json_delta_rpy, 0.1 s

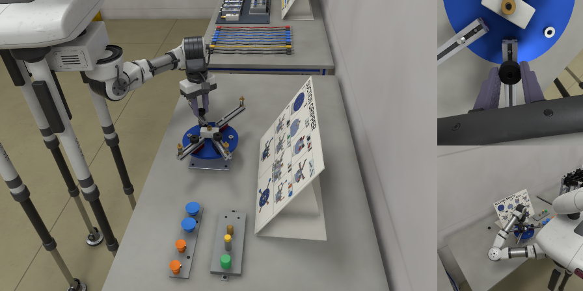R 544 -54 148, 1 -1 -100, -82 -58 0, 27. Base. Camera 661 -1060 820, -5 77 -63, 100 2 -5

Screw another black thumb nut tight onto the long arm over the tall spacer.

{"arm": {"grip": 0.39}}
